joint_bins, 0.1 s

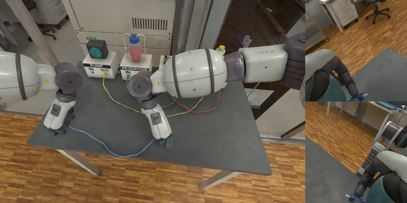R joints 100 19 -109 108 -72 93 74, 429 -13 41, 7 -19 -98, -95 -31 -1, 0, tips 25 43 133, 27 70 136, 9 56 79. L joints 107 69 -118 120 -91 95 40, 424 417 42, 12 11 -99, 96 -25 9, 0, tips 25 -42 133, 27 -69 136, 9 -56 79. Torso joints 515. Base. Head 7 53. Camera 164 9 629, 60 7 -80, 12 -99 0

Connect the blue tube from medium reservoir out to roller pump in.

129 125 128 125 128 132 121 0 128 128 128 128 128 128 128 128 128 129 129 129 128 125 128 120 0 128 128 128 128 128 128 128 128 128 128 128 128 128 128 128
